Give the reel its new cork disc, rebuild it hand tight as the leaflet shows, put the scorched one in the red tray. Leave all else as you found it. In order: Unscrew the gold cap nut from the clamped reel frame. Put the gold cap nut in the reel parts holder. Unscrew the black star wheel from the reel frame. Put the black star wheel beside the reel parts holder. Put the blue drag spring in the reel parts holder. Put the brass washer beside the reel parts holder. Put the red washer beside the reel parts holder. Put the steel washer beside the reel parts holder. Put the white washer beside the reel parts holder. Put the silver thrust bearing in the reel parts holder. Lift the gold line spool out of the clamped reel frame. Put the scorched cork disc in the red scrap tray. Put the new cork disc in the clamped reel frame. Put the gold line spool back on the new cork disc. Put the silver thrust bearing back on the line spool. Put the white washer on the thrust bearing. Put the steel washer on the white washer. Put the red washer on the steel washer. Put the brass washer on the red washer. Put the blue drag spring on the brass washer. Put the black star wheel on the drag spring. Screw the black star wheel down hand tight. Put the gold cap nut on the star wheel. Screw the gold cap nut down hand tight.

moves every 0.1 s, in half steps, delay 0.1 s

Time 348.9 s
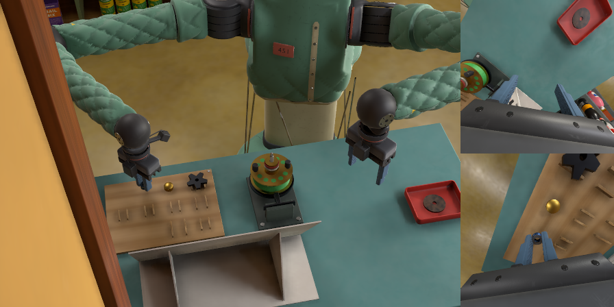C549 R423868546500600498577499437019e350827647 L566831521500600499569500428076e678781579

R514438503
R528438502
R541440501
R555450500
R564456500
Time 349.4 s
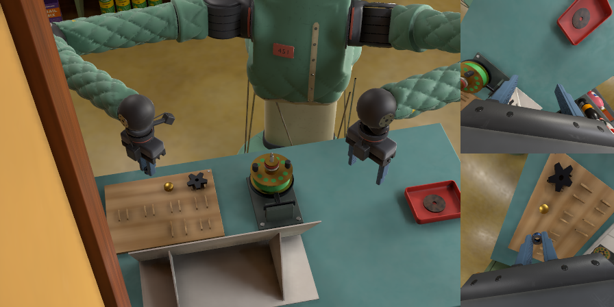C549 R430852546500600498577499436019e353821640 L566831521499600499569500428076e678782579

R571458501e527472446
R572460503e530470446
R572460503e533474446
R574462501e536478443
R572460500e536476443
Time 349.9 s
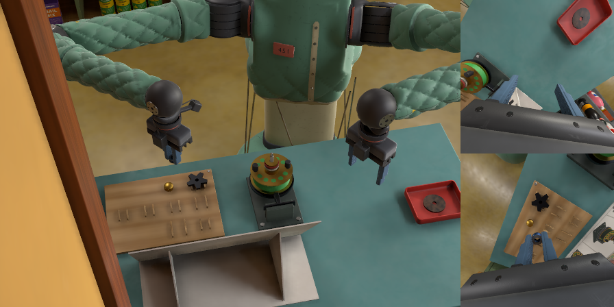C549 R449842546499600498577499437019e361813627 L566832521499600499569500428076e678782579

R571460501e538474445
R569466503500500500500e539476448
R572470503
R575472503
R575478503
